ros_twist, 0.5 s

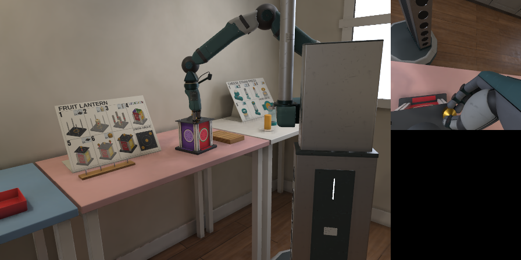R 43 554 176, 58 17 -80, -76 -24 -60, 14, tips 15 33 124, 22 60 125, 4 64 125. Base. Camera -1225 225 437, 94 25 -24, 25 -97 -4

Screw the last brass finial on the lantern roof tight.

twist: {linear: {x: -0.001, y: 0.014, z: 0.001}, angular: {x: 0.01, y: -0.01, z: -2.01}}
gripper: {position: 0.000}
thumb: {thumb_x: 0.000, thumb_y: 0.002, thumb_z: -0.002}
index: {index_x: 0.000, index_y: 0.000, index_z: 0.000}
middle: {middle_x: 0.000, middle_y: 0.000, middle_z: 0.000}
cmd_vel: {linear: {x: 0.000, y: 0.000}, angular: {z: 0.000}}
